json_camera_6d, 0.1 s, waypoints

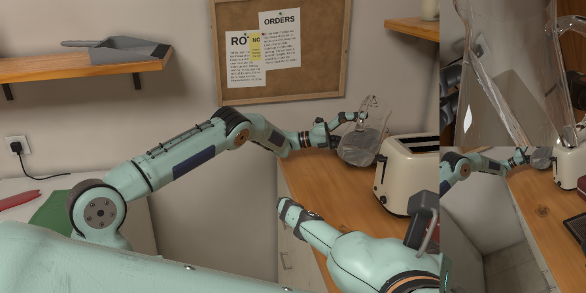R 172 110 444, 13 -7 99, 94 34 -10, 152, tips 0 -92 177, 15 90 178, -15 90 178. L 476 -57 1160, 91 -17 -39, -40 -62 -68, 99, tips 0 63 176, 15 -58 178, -15 -60 178. Camera 642, -8 -90 -43
{"right": {"position": [0.172, 0.110, 0.444], "rotation": [0.325, -0.939, -0.108, 0.936, 0.336, -0.101], "gripper": 0.152, "thumb": [0.000, -0.092, 0.177], "index": [0.015, 0.090, 0.178], "middle": [-0.015, 0.090, 0.178]}, "left": {"position": [0.476, -0.057, 1.160], "rotation": [0.125, -0.770, 0.626, -0.404, -0.616, -0.676], "gripper": 0.099, "thumb": [0.000, 0.063, 0.176], "index": [0.015, -0.058, 0.178], "middle": [-0.015, -0.060, 0.178]}}

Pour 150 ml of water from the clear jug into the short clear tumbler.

{"right": {"position": [0.171, 0.110, 0.443], "rotation": [0.325, -0.940, -0.109, 0.937, 0.335, -0.101], "gripper": 0.152, "thumb": [0.000, -0.092, 0.177], "index": [0.015, 0.090, 0.178], "middle": [-0.015, 0.090, 0.178]}, "left": {"position": [0.476, -0.060, 1.157], "rotation": [0.121, -0.770, 0.627, -0.409, -0.614, -0.675], "gripper": 0.086, "thumb": [0.000, 0.029, 0.173], "index": [0.015, -0.027, 0.174], "middle": [-0.015, -0.028, 0.174]}}
